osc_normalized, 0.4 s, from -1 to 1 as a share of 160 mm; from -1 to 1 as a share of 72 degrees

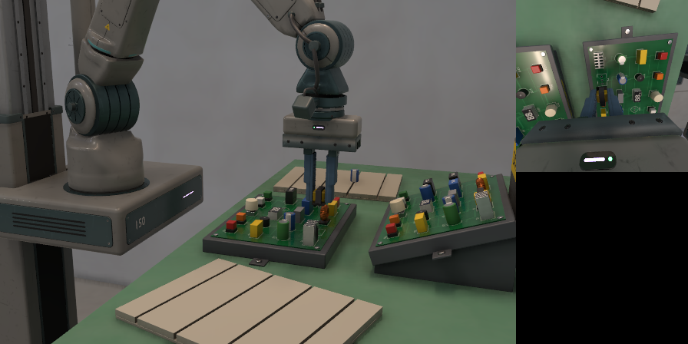R 511 -100 84, 0 1 -100, -100 0 0, 19. Camera 699 -937 327, -32 92 -24, 94 33 1

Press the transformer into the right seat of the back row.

[-0.001, -0.010, -0.022, 0.000, 0.000, 0.000, 0.99]
